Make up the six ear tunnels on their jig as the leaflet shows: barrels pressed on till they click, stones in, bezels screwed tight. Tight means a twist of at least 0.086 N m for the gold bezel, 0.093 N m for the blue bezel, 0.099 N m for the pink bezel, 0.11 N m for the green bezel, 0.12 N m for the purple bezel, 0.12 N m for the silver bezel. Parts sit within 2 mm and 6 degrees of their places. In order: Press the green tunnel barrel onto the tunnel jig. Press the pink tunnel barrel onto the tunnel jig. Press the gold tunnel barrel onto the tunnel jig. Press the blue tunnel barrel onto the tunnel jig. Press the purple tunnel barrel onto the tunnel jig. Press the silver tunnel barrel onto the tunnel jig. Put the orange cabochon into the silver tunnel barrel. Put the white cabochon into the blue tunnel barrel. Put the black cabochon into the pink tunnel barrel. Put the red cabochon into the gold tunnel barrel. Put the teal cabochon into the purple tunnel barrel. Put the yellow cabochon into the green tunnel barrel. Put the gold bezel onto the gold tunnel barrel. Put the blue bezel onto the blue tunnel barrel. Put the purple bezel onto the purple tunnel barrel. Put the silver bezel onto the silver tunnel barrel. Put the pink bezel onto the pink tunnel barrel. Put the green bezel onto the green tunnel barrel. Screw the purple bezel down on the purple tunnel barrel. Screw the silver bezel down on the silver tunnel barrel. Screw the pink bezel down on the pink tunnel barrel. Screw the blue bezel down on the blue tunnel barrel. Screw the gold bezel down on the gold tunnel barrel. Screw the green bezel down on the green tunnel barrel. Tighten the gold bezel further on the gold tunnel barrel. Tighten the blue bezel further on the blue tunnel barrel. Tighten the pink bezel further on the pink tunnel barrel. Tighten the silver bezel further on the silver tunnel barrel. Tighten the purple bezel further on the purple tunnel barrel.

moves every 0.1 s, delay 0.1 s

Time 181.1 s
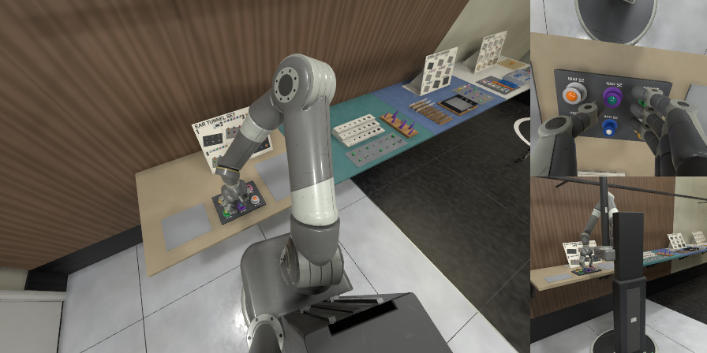C555 R466697348500600500420500440042t500465676i530530678m500530678r470530678e519546335

R505501503501460500500r500501500e513506507
R503501502501469500500i500501500m500501500e510504505
R502504501500480500500
R501510501500492500500
R501514501
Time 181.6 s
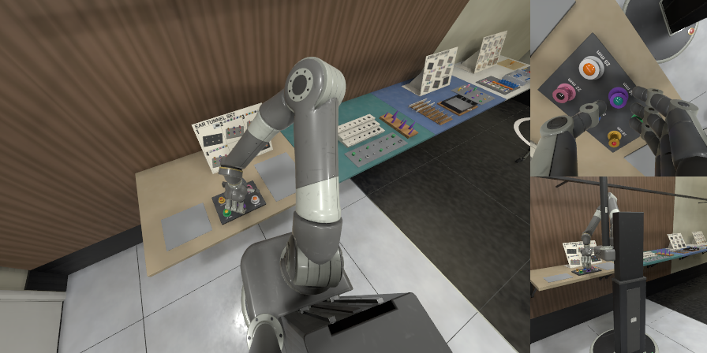C555 R468699349500600500475500403041t500467676i530531678m500531678r470531678e526549339

R500513500
R500509499
R500505500
R500502500
R500501500
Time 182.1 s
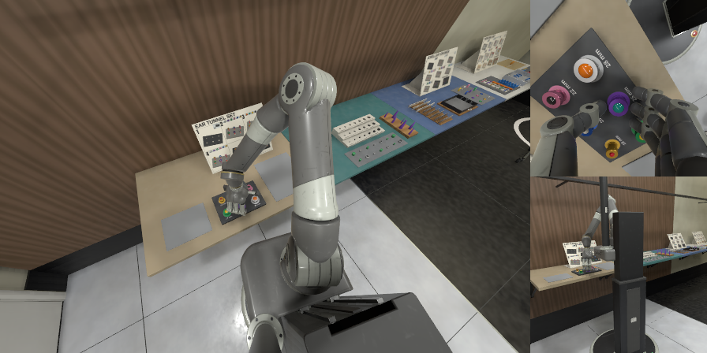C555 R468704349500600500477500403040t500467676i530531678m500531678r470531678e523553342

hold
hold
hold
R500499500500502500500t500505500i500495500m500495500r500495500
R500499500500506500500
R501500500500516500500t500505500m500495500r500495500
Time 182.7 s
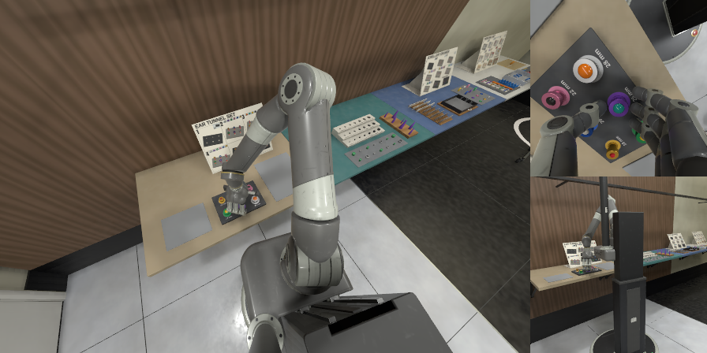C555 R468705349500600500475500403039t500468676i530530678m500530678r470530678e522553342

R501501500500527500500t500505500i500495500m500495500r500495500
R501500500500539500500t500505498i500498499m500497499r500498499e482491489
R501500500499548500500t500510496i500495498m500494498r500495498
R500500500500551500500t500514495i500494498m500492497r500494498
R500500500500552500500t500512496i500496499
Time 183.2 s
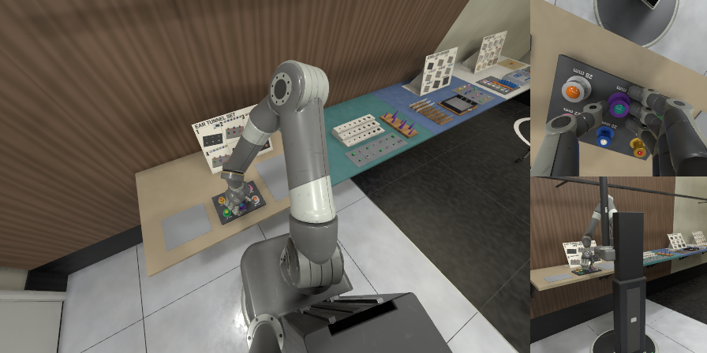C555 R469705349500600500424500434030t500474675i530524677m500526678r470524677e517550339

R500500499500553500500i500496499m500489497r500496499
R499500499500553500500i500498500
R499499499500554500500t500509498r500499500
R499500499500555500500t500508498i500500501m500489498
R499500499500556500500t500507499m500490498r500501501
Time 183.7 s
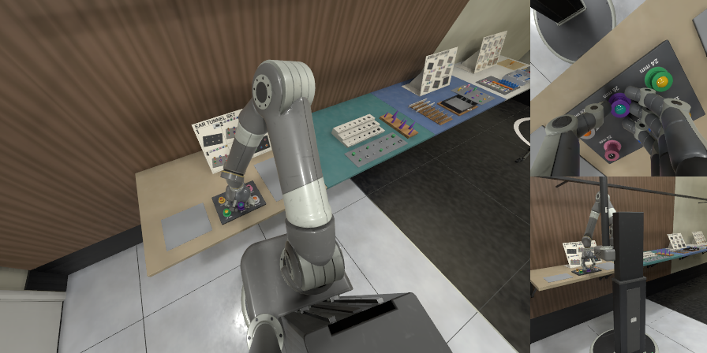C555 R469705348500600500405500532028t500476675i530518676m500527678r470518676e507546332

R499500500500557500500t500506498i500501500m500492498
R499500500499557500500t500505498i500502500r500502500
R499500500499556500500t500504499m500493499r500502501
R500500500500556500500t500503500i500503501m500494499r500503501
R500500500500557500500t500503499m500493498
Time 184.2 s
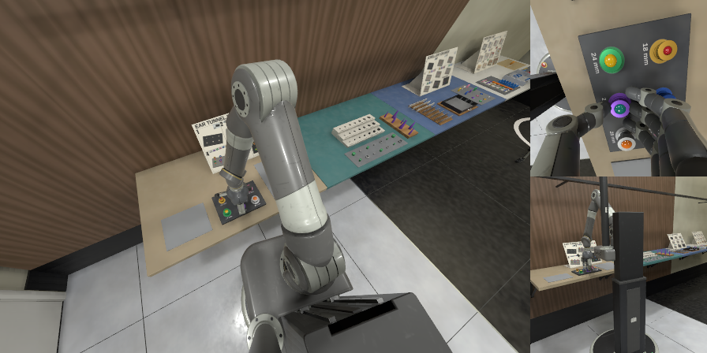C555 R468705348499600499486500599029t500475675i530520677m500527679r470520677e498544326

R500500500500557500500t500504499i500500501m500492498r500501500
R500500500500556499500m500493498
R500500500500556499500t500503499
R500501500500556500500i500501500
R500500500500556500500i500501500e488501491
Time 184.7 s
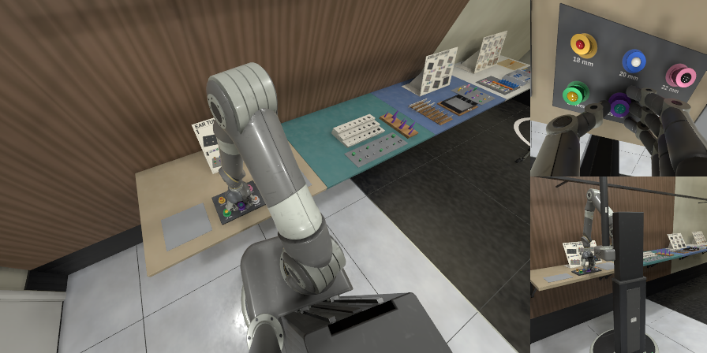C555 R468705349500600500582500557029t500475676i530521678m500527679r470521677e489544319

R500500500500556500500m500494499
R500500500500557500500
R500500500500557500500m500493498
R500500499500550500500t500502500m500496499
R500500499500539500500t500501500m500500499
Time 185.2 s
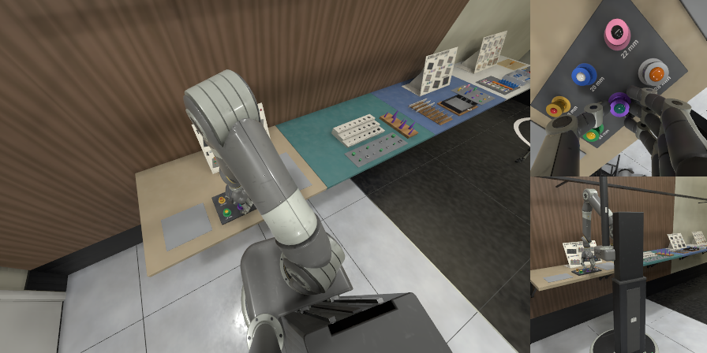C555 R468705349500600500588500452029t500474676i530522678m500527679r470522677e481544313

Rt500499500i500502500m500502500r500502500
R500500499500490500500t500497500i500503500m500503500r500503500
R501500499500467500500t500496500i500505500m500504500r500505500
R501500500500452500500t500495499i500507500m500504500r500506500
R501499500500444500500t500496500m500501500r500506501
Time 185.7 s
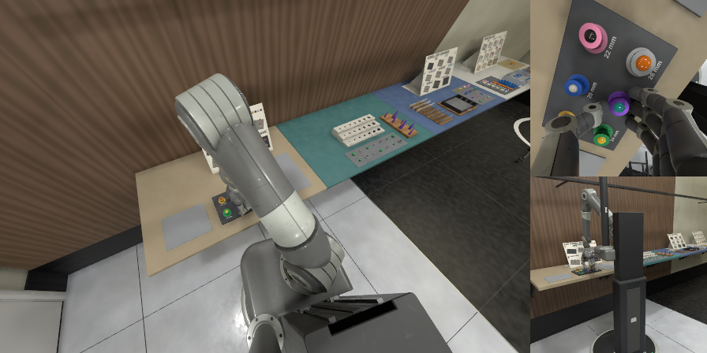C555 R468705349500600500581500442035t500471676i530524678m500530678r470524677e479545312

R500499500500443500500e518497514
R500500500500443500500
R500500501500443500500t500499500
R500500500500443500500r500501500
R500500499500444501500
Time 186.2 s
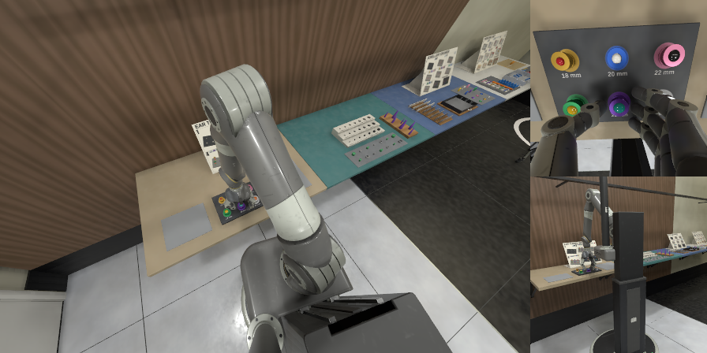C555 R468705349500600500588500547040t500468676i530530678m500531678r470530678e488544319

R501500499500444501500
R501499500500443500500
R500500500500443500500
R500500500500444500500e519503514
R501500500500444500500
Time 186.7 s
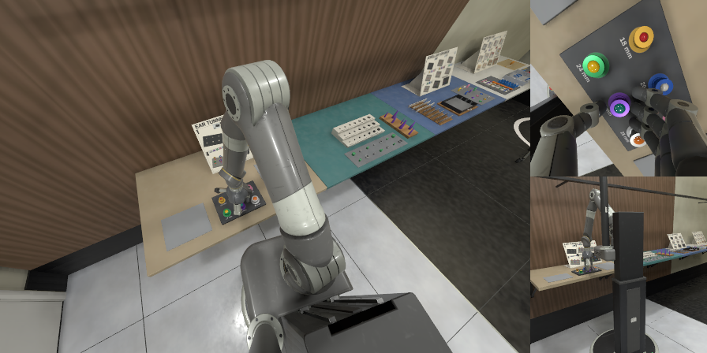C555 R468705348500600500496500600040t500467676i530530678m500531678r470531678e496544325

R501500501500443500500
R501500500500443500500
R500500500500443500500
R501500500500445499500
R500500501500446499500
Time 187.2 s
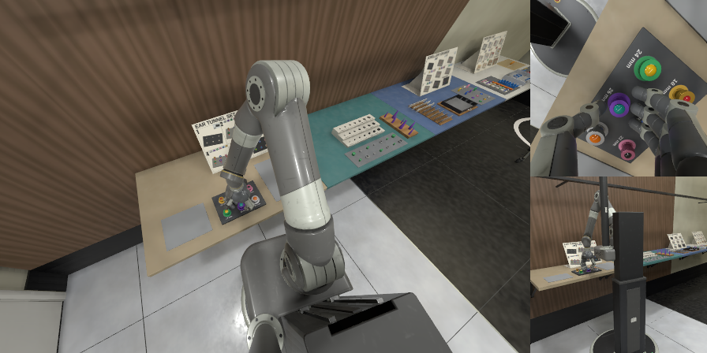C555 R469705348499600500409499541040t500467676i530530678m500531678r470531678e506546331

R499500501499446500500
R500500500499447500500
R501500501500448500500
R500501500500448500500
R499500500500450500500t500505500i500496501m500495500r500496500e518509512
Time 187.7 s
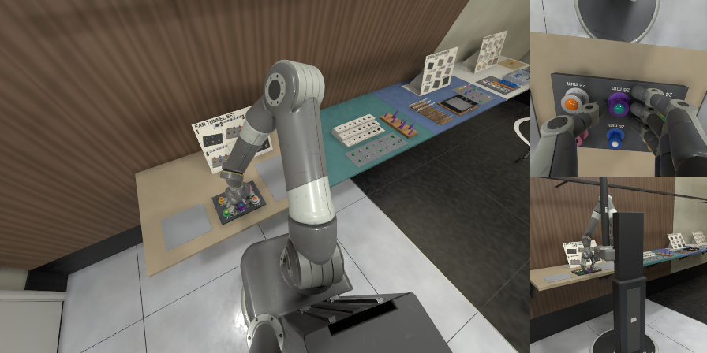C555 R469705349500600500419500441040t500467676i530530678m500531678r470531678e515549338

R500500500500458500500m500494500r500495500
R501500500500470500500t500505500i500495500m500494500r500495500
R500500500500495500500t500502500i500499500m500499500r500499500
R500500501500521500500t500504499i500497499m500497499r500499500
R501501501500539500500t500510496i500495498m500494498r500496498e484492490
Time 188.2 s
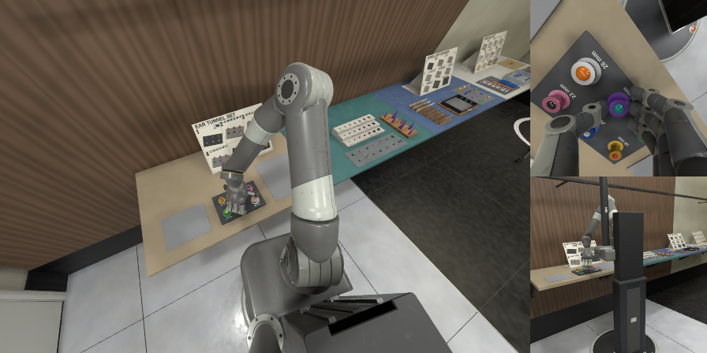C555 R469705349500600500468500405032t500471676i530526678m500526679r470526678e521552341

R501500500500549500500t500514495i500493498m500491497r500493498
R500500499500552500500t500511496r500495498
R500500499500552500500t500511497i500496499m500489497r500496499
R500499499500554500500t500510497
R499500499500556500500t500509498
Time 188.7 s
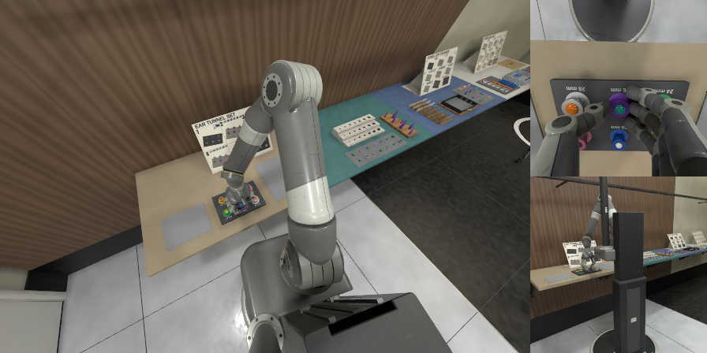C555 R469705349500600499406500467028t500476674i530519676m500527678r470520676e512548336

R499500499500556500500t500508498i500499500
R499500499500557500500t500507498m500489497
R499500499500557500500t500506499i500501501m500491498r500501501
R500500500500557499500t500505499m500492498
R500500500500557499500t500504499i500502501
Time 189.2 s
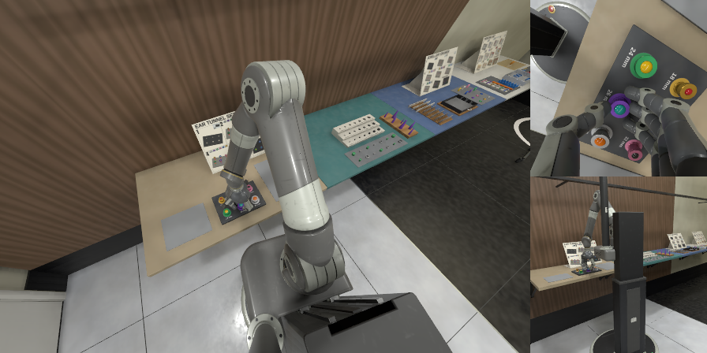C555 R469705348499600500428500569028t500476675i530518676m500527679r470519676e502545329

R500500500500557500500t500503499m500493498r500501500
R500500500500557500500t500502499i500502500r500502500
R500500500500557500500
R500500500500557500500t500502500m500494499r500502501
R500500499500556500500t500503499m500492498
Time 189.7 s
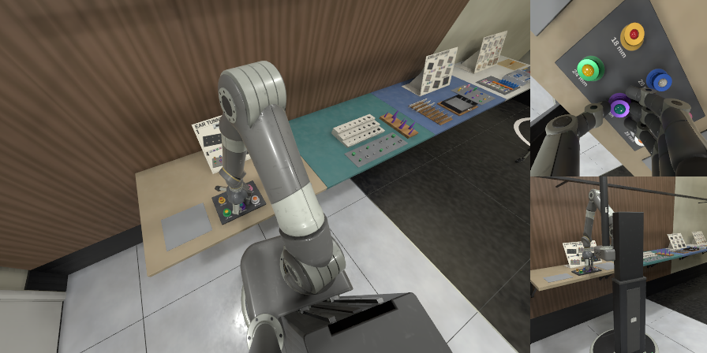C555 R468705348500600500531500595029t500475675i530521677m500527678r470522677e493544322

R500500500500556500500t500505499r500499500e487500490
R499500500500557500500i500499500
R500500500500557500500m500492498
R500500500500557500500
R500500500500557500500
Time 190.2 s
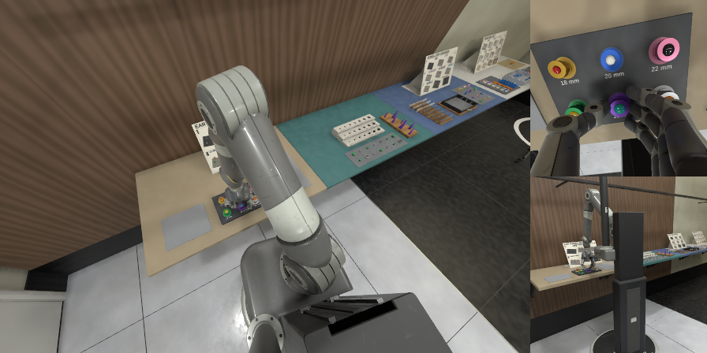C555 R468705349499600500599501515029t500475676i530520677m500526679r470522677e485544316

R500500500500556500500t500504499m500494499e483503487
R500500500499549500500t500502499m500497499
R500500500499539500500t500499500m500500499
R500500500500524499500t500498500i500502500m500502500r500502500
Rt500497500i500504500m500503500r500504500
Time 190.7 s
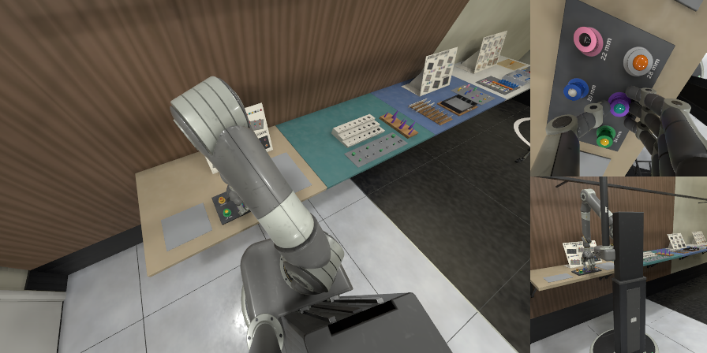C555 R468705349499600499567500425030t500474676i530520677m500527679r470521677e476546310

R500500500500501500500t500496500i500505500m500504500r500505500
Rt500495500i500507501m500504500r500506501
R501500500i500506501m500501500r500505501
Ri500505501r500504501
hold
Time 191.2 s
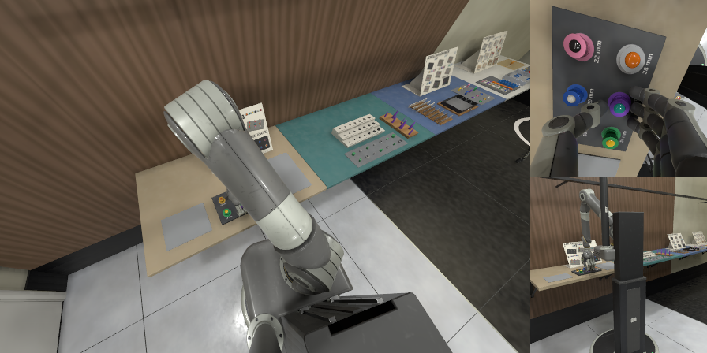C555 R468705349500600500561500420040t500469676i530527678m500532679r470528678e475546309

R501500500i500502500
Rr500501500
hold
hold
R500500500500487500500
R500500499500471500500
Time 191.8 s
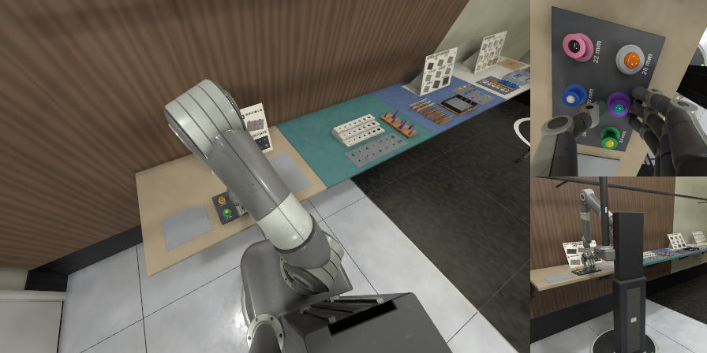C555 R468705349500600500561500421040t500468676i530530678m500531678r470530678e475546309

R500499500501457500500e516496512
R500499500500447500500
R500500500500444500500
R500500499500444500500
R500500499500443500500
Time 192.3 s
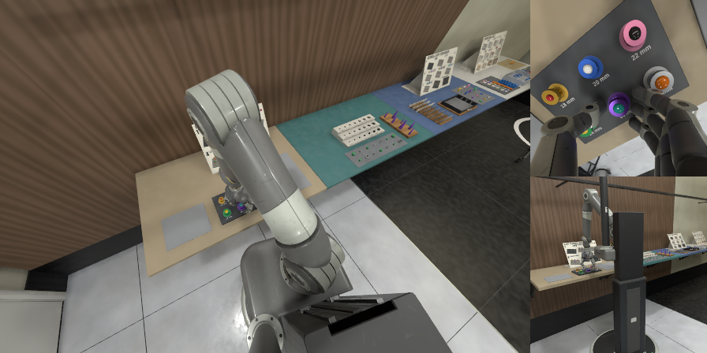C555 R468705349500600500600500493040t500468676i530530678m500531678r470530678e482544315

R500500500500443501500
R501500500500444500500
R501500500500444500500
R500500499499443500500
R501500500499443500500
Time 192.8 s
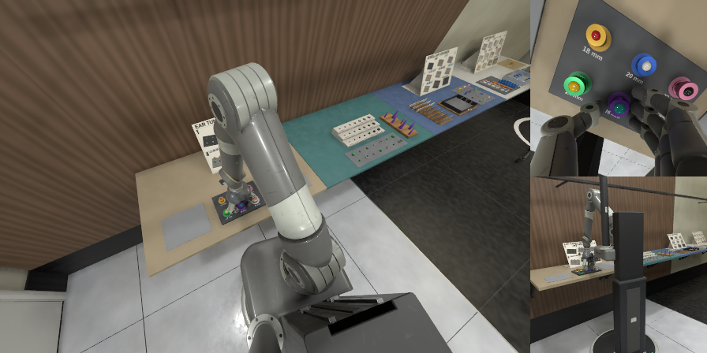C555 R468705348500600501550500586040t500468676i530530678m500531678r470530678e491544321

R501500501500444500500e519501513
R500500500500444500500
R500500500500443500500
R501500500500443500500
R501500500500444500500
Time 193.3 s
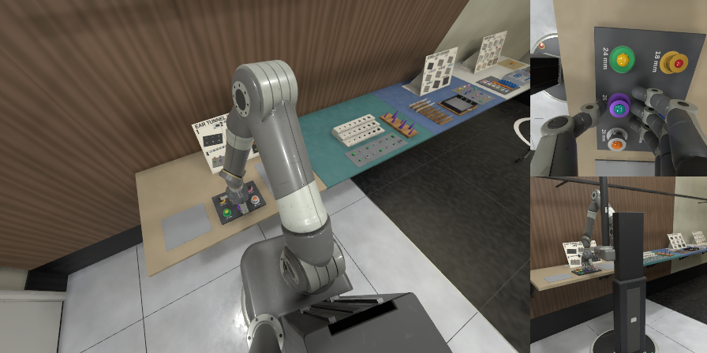C555 R468705349500600500444500583040t500468676i530530678m500531678r470530678e500545328

R500500500500444500500
R500500500500443500500
R500500501500443500500
R501500501500445500500
R500500500500446500500
